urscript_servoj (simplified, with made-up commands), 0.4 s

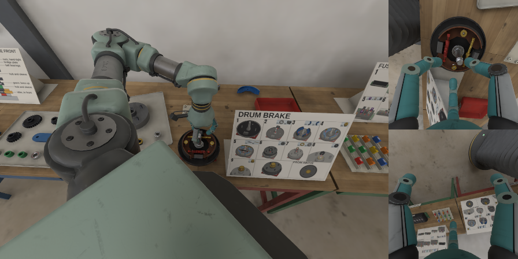R joints -10 123 25 108 -91 110 83, 362 -405 458, 0 0 -100, 0 100 0, 142, tips 0 -82 147, 71 41 147, -71 41 147. L joints 80 69 -92 139 -134 103 127, 319 294 179, 0 0 -100, 4 100 0, 50, tips 0 33 147, 28 -16 147, -28 -16 147. Torso joints 490. Base. Head 48 54. Camera 73 54 676, 39 44 -81, 74 -67 0
right: servoj([-0.1753, 2.1401, 0.4349, 1.8926, -1.5955, 1.9270, 1.4515])
right: rq_move(0)
right: set_thumb([0.000, -0.082, 0.147])
right: set_index([0.071, 0.041, 0.147])
right: set_middle([-0.071, 0.041, 0.147])
left: servoj([1.3894, 1.2019, -1.6068, 2.4335, -2.3337, 1.7920, 2.2146])
left: rq_move(166)
left: set_thumb([0.000, 0.033, 0.147])
left: set_index([0.028, -0.016, 0.147])
left: set_middle([-0.028, -0.016, 0.147])
set_torso([0.490])
set_base([0.000, 0.000, 0.0000])
set_head([0.8364, 0.9420])

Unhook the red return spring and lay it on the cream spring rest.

right: servoj([-0.1768, 2.1375, 0.4347, 1.8959, -1.5968, 1.9238, 1.4553])
left: servoj([1.3488, 1.1685, -1.5929, 2.4964, -2.3764, 1.8158, 2.5774])
left: rq_move(165)
left: set_index([0.029, -0.016, 0.147])
left: set_middle([-0.029, -0.016, 0.147])
set_torso([0.492])
set_base([0.000, 0.000, -0.0004])
